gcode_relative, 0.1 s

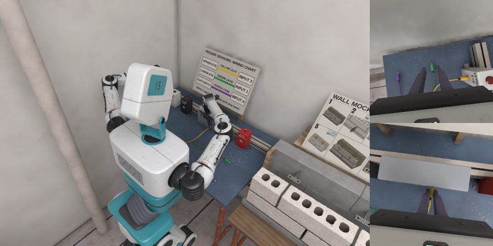R 601 91 63, 27 7 -96, 0 -100 -7, 14. L 490 531 110, 1 29 -96, 100 -3 0, 34. Base. Camera -391 -615 1130, 55 52 -66, 69 -72 0

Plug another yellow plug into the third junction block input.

T1 G91 G1 X2.2 Y0.0 Z0.1 A0.0 B0.0 C0.0 S0.0
